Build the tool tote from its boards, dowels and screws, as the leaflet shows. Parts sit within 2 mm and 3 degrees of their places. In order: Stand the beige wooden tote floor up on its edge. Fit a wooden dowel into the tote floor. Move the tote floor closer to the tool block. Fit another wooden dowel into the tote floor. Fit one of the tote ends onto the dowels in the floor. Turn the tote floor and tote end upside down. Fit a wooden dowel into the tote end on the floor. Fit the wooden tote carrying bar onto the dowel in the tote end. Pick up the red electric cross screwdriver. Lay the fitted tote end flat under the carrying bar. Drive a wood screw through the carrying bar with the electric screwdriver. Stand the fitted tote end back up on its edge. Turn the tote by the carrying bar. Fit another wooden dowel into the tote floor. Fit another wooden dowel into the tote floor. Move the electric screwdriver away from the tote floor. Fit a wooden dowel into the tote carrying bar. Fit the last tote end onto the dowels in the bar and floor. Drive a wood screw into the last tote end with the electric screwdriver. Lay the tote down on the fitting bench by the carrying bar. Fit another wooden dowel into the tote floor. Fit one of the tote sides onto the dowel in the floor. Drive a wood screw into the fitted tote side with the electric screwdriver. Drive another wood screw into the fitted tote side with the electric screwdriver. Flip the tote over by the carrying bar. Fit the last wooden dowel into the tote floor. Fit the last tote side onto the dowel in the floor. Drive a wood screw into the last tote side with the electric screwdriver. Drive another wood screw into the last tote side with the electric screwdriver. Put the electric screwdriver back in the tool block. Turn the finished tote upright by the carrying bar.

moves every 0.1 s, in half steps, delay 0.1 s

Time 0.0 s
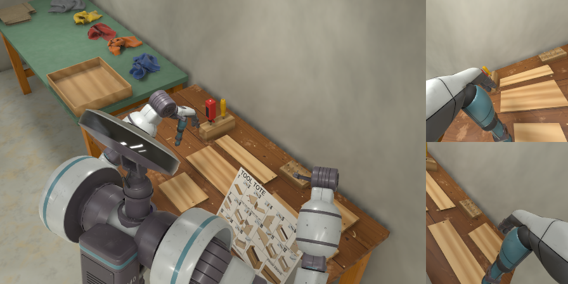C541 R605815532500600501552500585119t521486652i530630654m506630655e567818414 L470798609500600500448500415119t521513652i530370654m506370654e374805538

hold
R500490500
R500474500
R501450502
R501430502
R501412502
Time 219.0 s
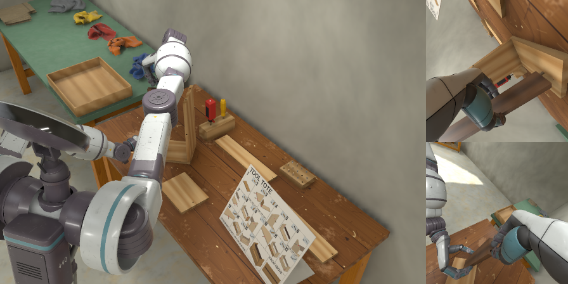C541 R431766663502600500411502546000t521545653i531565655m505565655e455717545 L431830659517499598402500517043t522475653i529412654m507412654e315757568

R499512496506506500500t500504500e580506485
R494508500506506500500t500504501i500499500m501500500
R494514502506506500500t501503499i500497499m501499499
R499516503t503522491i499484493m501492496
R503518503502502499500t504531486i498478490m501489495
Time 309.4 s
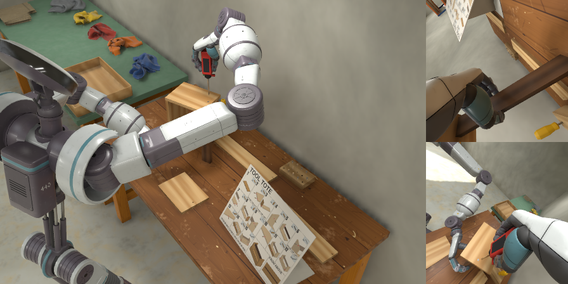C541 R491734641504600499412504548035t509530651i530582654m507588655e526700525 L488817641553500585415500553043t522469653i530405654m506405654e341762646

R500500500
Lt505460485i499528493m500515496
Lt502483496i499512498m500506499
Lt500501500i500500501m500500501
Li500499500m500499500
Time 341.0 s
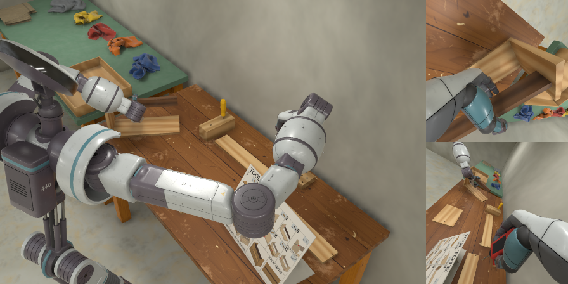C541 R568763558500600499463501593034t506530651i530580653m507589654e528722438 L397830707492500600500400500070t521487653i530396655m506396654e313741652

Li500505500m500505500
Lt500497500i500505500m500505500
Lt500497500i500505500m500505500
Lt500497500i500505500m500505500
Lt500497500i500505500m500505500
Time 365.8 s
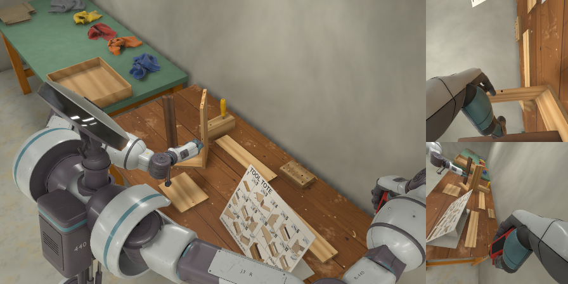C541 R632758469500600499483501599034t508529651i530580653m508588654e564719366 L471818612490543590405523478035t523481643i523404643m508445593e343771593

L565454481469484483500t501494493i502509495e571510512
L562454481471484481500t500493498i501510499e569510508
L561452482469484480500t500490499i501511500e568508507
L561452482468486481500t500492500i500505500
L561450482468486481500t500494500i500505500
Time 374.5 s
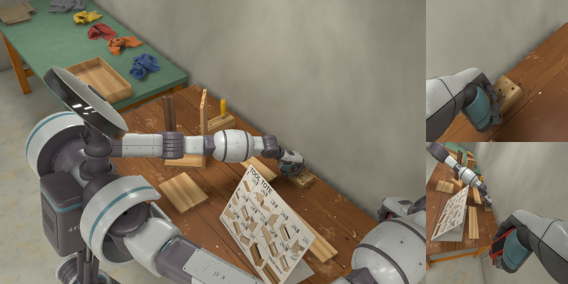C541 R629757449500600500499500600034t507529651i530580653m507588654e545719357 L593865609507600503409508459000t524455634i527430636m509446593e454787578

hold
Lt500495498i501505498m500500496
Lt500496499m500500496
Lm500500496
Lm500500496
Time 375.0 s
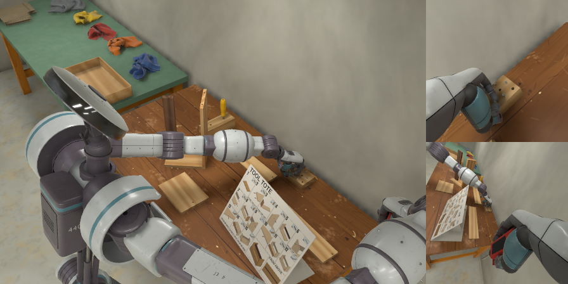C541 R629758449500600500499500600034t507529651i530580653m507588654e545719357 L593865609507600503409508459000t524454632i527430635m509446588e454787578

Lm500500496
Lt501496498m500500496
hold
Rm500481494 Lm500499497
hold
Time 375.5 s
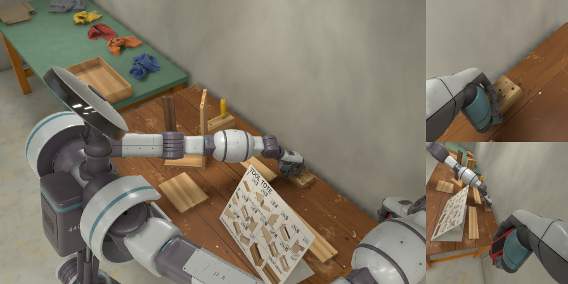C541 R629758449500600500499500600034t507529651i530580653m507588654e545719357 L593865609507600503409508459000t524454632i527430635m509446582e454787578

hold
Lm500499498
hold
hold
hold
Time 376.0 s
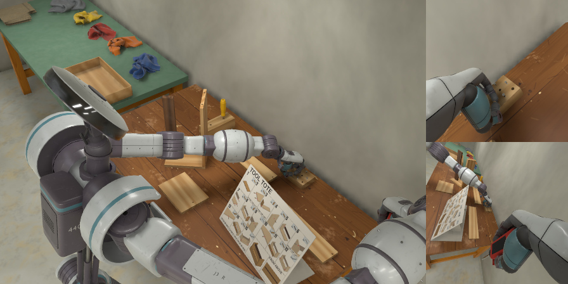C541 R629758449500600500499500600034t507529651i530580653m508588654e545719357 L593865609507600503409508459000t524454632i527430635m509444578e454787578

hold
hold
hold
hold
hold
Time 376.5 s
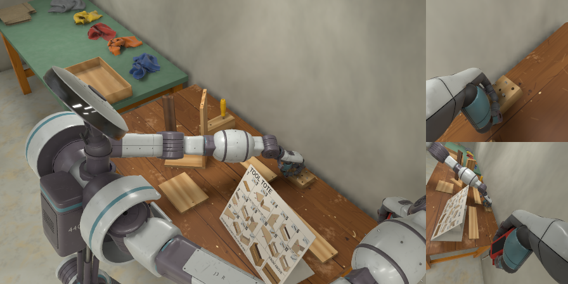C541 R629758449500600500499500600034t507529651i530580653m508588654e545719357 L593865609507600503409508459000t524454632i527430635m509444578e454787578

hold
hold
hold
hold
hold
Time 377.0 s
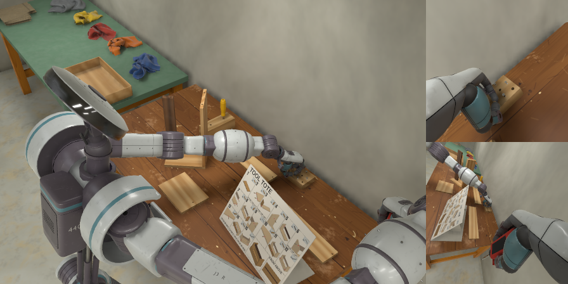C541 R629758449500600500499500600034t507529651i530580653m508588654e545719357 L593865609507600503409508459000t524454632i527430635m509444578e454787578

hold
hold
hold
hold
hold
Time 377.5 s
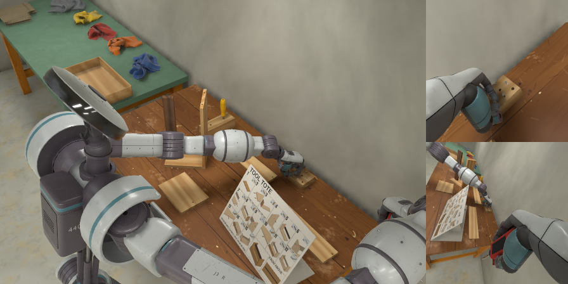C541 R629758449500600500499500600034t507529651i530580653m508588654e545719357 L593865609507600503409508459000t524454632i527430635m509444578e454787578

hold
hold
hold
hold
hold
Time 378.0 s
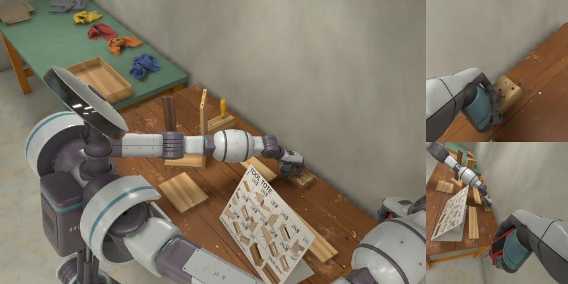C541 R629758449500600500499500600034t507529651i530580653m508588654e545719357 L593865609507600503409508459000t524454632i527430635m509444578e454787578

hold
hold
hold
hold
hold
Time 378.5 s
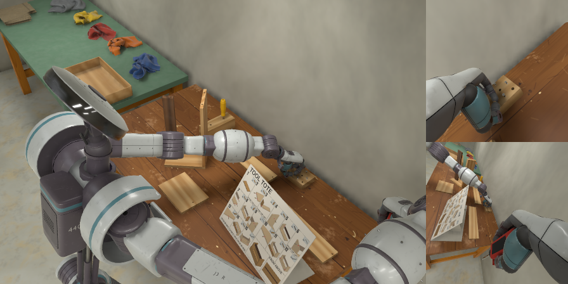C541 R629758449500600500499500600034t507529651i530580653m508588654e545719357 L592865609507600503409508459000t524454632i527430635m509444578e454787578

Lt501496499i501506497
hold
hold
L500488500
L500478500
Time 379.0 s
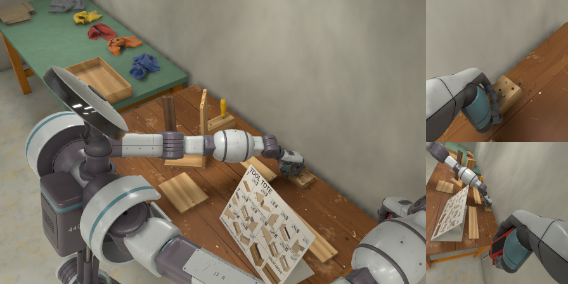C541 R629758449500600500499500600034t507529651i530580653m508588654e545719357 L593865609507600503409508459000t524454633i527431635m509444578e454787578

L500470500
L497470500
L500462500
L499450502
L499428504503502500500e486478532
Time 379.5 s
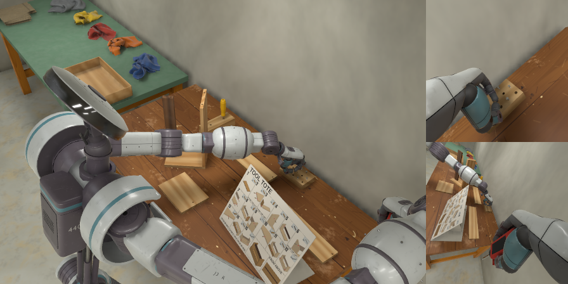C541 R629758449500600500499500600034t507529651i530580653m508588654e545719357 L592858610507600503409508459000t524454633i527431635m509444578e452786581

L497410510e483470540
L498394513506504499500e485464541
L496388515506504499500e484462538
L496384515506506499500
L497384518506506499500
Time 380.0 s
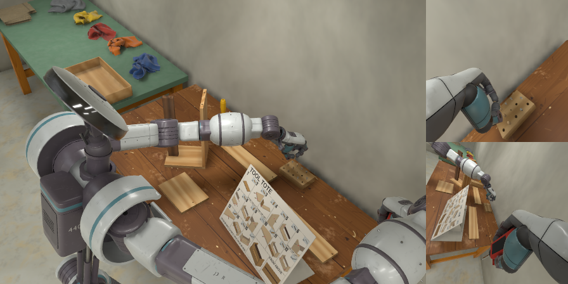C541 R629757449500600500499500600034t507529651i530580653m508588654e545719357 L592835612509599507408510462000t524454633i527431635m509444578e448779590

L497386518506504499500
L497384518506504499500
L496384515506504499500e497448528
L495384516507504498500e497444528
L494384518507504498500
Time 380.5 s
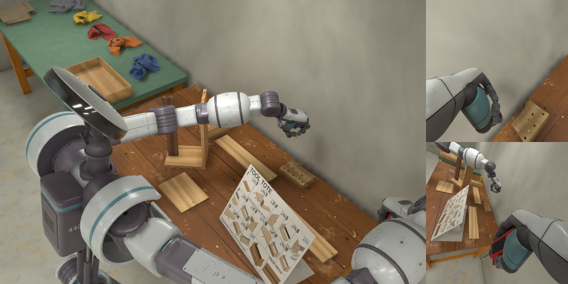C541 R629758449500600500499500600034t507529651i530580653m508588654e545719357 L591806617510599512407514466000t524454633i527431635m509444578e447768597

L491386518506506499500
L474394525507510500500
L455404534507512500500
L431428543504516501500
L411452549503520502500e422482552
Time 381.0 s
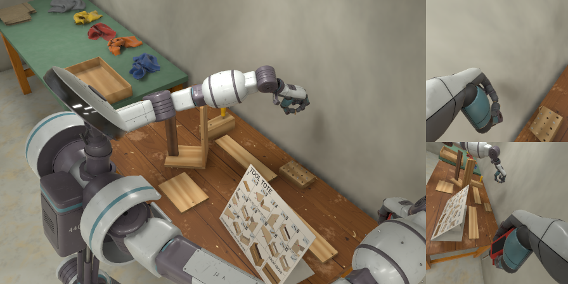C541 R629758448500600500499500600034t507529651i530580653m508588654e545719357 L585776624513597518405517475000t524454633i527431635m509444578e440755607

L398478554502522504500e406494553
L394494553499522504500e404502546
L392504552498522506500e404508539
L393504550499522504500e403504533
L394504549499522504500e406502530
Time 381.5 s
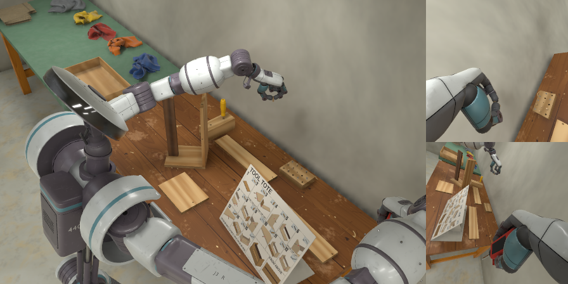C541 R629758449500600500499500600034t507529651i530580653m508588654e545719357 L562771636514597518402515492000t524454633i527431635m509444578e420755617

L391504549498520506500e408500524
L390500548496520505500e413498520
Rt514546483m499481494 L389494545496520505500e414494516
L387492541494520505500e418492514
L388488537491520506500e424488511
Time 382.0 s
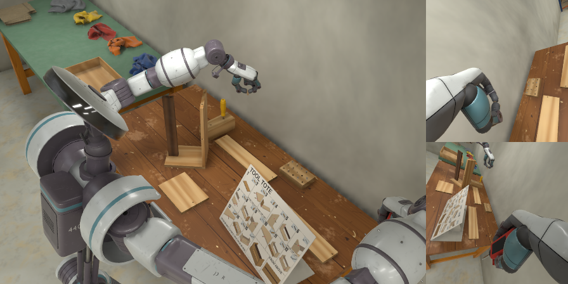C541 R629757449500600500499500600034t507529651i530580653m508588654e545719357 L535771648514598516401512510000t524454633i527431635m509444578e396755623

L389480532490520507500
L390476528487518508500
L389472525487518508500
L391474523485516506500
L403480520487514508500
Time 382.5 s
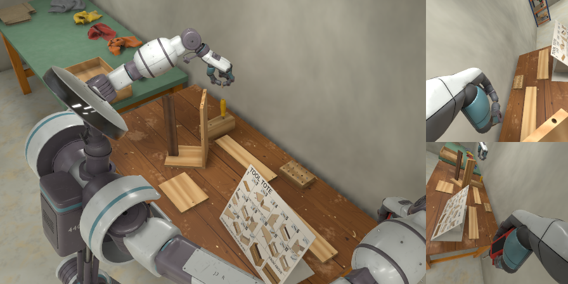C541 R629758449500600500499500600034t507529651i530580653m507588654e545719357 L504765655511599505404509527000t524454633i527431635m509444578e374751625

L420494518488512506500
L449518512491508506500
L472540507495504504500
L492550501
L499542502e491508498
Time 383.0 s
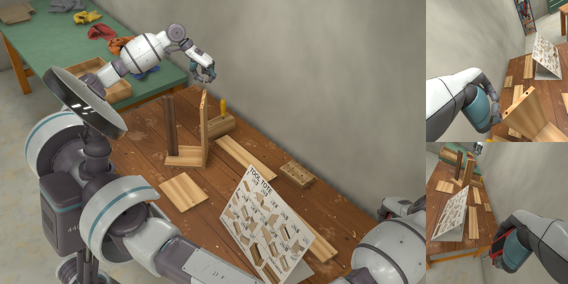C541 R629757449500600500499500600034t507529651i530580653m507588654e545719357 L489766658508600498406508534000t524454633i527431635m509444578e368751624

L499522502499500502500
hold
hold
hold
L500502500
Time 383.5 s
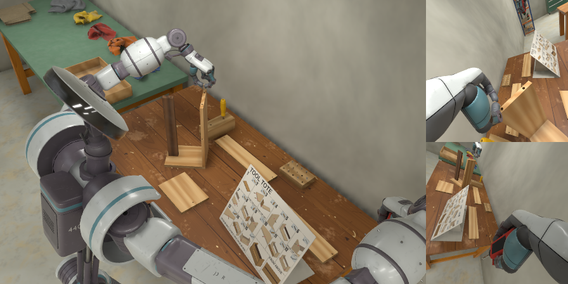C541 R629757449500600500499500600034t507529651i530580653m507588654e545719357 L489772658507600497406508534000t524454633i527431635m509444578e367752624

hold
L500502500
L500502500
hold
hold
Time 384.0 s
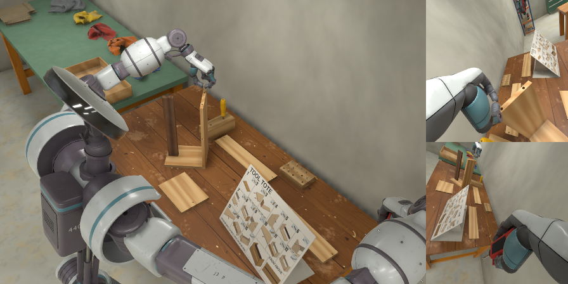C541 R629758449500600500499500600034t507529651i530580653m507588654e545719357 L489772658507600497406508534000t524454633i527431635m509444578e367752624

L499506502
L498512503
L498516503
L498514503
L499512502
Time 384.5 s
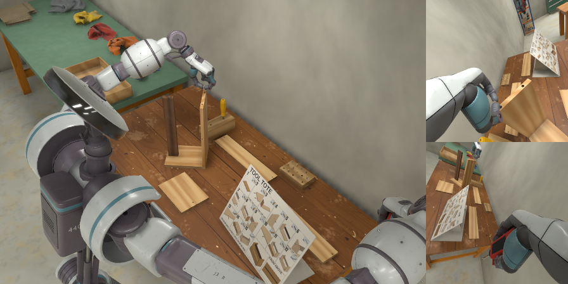C541 R629758449500600500499500600034t507529651i530580653m507588654e545719357 L489775659507600497406508534000t524454633i527431635m509444578e366753624

L499510502
L500510500
L500510500
hold
hold
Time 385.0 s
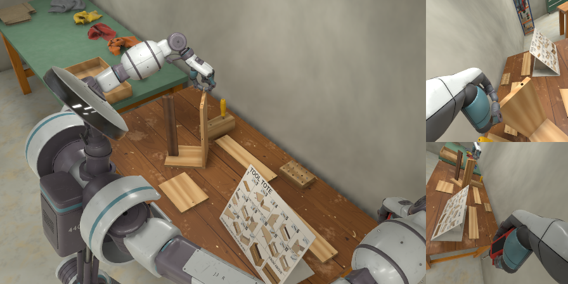C541 R629758448500600500499500600034t507529651i530580653m507588654e545719357 L489777659507600497406508534000t524454632i527431635m509444578e366754623

L499506502
Rt512547483
L499500502
hold
hold
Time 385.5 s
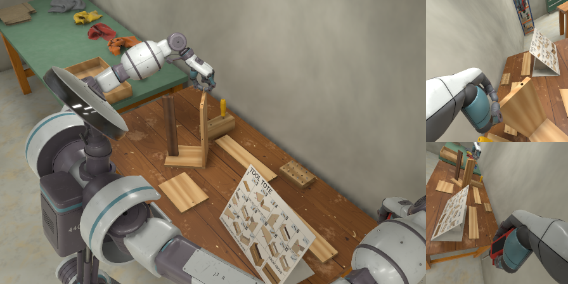C541 R629758448500600500499500600034t507529651i530580653m507588654e545719357 L489777659507600497406508534000t524454633i527431635m509444578e366754623

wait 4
L500500500
Lt500496499
Lt500498500i501502499
Lt500500499i500500501
Lt500501500i500499500
hold
Lt500501500i499499499
Lt500502500i499498499
Lt500505500i499496500
hold
Lt500502500i499497500m500501502
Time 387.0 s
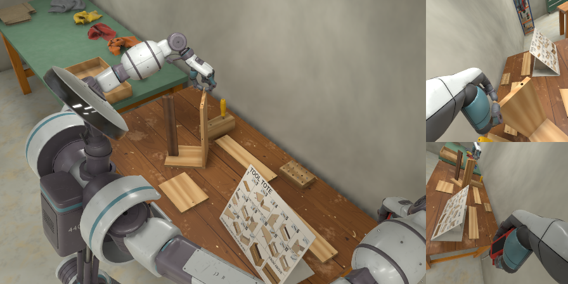C541 R629758449500600500499500600034t507529651i530580653m507588654e545719357 L489777659507600497406508534001t524457633i527427635m509444578e366754623

Li500499500m500501507
Li500499500m500499508
Lm500499509
Lm500500507
Lm500501506
